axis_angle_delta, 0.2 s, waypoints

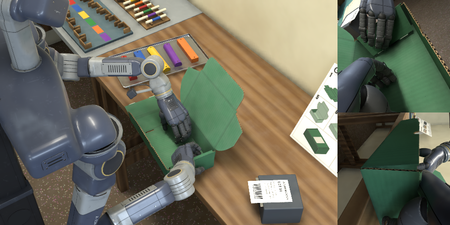R 418 -120 28, 74 5 -67, 2 100 10, 31, tips 14 22 125, 21 71 126, 4 67 125, -12 64 121, -28 66 109. L 428 36 17, 1 0 -100, -4 100 0, 59, tips 15 -9 124, 20 -81 125, 4 -84 125, -12 -85 122, -27 -87 109. Base. Camera -173 -942 1259, 37 61 -70, 84 -54 -3

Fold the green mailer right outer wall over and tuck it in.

right position: 0.1 0.1 -0.9; rotation: -0.91 -0.23 -0.35 0.2; gripper: 2.8; thumb: 0.1 0.4 0.0; index: 0.0 -0.1 -0.1; middle: 0.0 0.1 0.0; ring: 0.0 0.1 0.0; little: 0.0 0.0 0.0
left position: -0.2 0.1 -1.3; rotation: -0.46 0.73 -0.51 0.6; gripper: 5.8; thumb: 0.0 -0.2 0.0; index: 0.1 -0.2 0.0; middle: 0.0 0.1 0.1; ring: 0.0 0.1 0.0; little: 0.0 0.1 0.0
base: 0.0 0.0 0.0
